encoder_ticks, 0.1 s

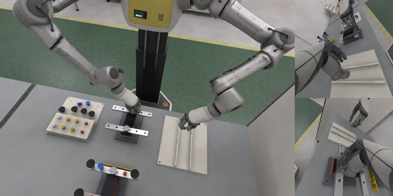R joints 88 38 -129 108 -12 -14 102, 496 3 103, -1 0 -100, 31 95 0, 20, tips 15 30 134, 26 66 136, 6 67 135, -11 44 65. L joints 36 73 -55 116 87 -42 -27, 540 295 134, 0 0 -100, -37 93 0, 40, tips 14 -23 134, 26 -79 135, 7 -79 135, -11 -43 71. Torso joints 892. Base. Camera 968 137 860, -59 -8 -80, -20 98 5
3051,2476,581,3279,1916,1891,3212,20,15,30,134,26,66,136,6,67,135,-11,44,65,2453,2882,1425,3369,3037,1565,1740,40,14,-23,134,26,-79,135,7,-79,135,-11,-43,71,892,0,0,2048

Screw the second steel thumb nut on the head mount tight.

3044,2452,579,3382,2045,1591,3337,6,16,50,128,24,56,132,6,57,131,-11,45,62,2453,2882,1425,3370,3036,1564,1741,40,14,-23,134,26,-79,135,7,-79,135,-11,-43,71,892,0,0,2048
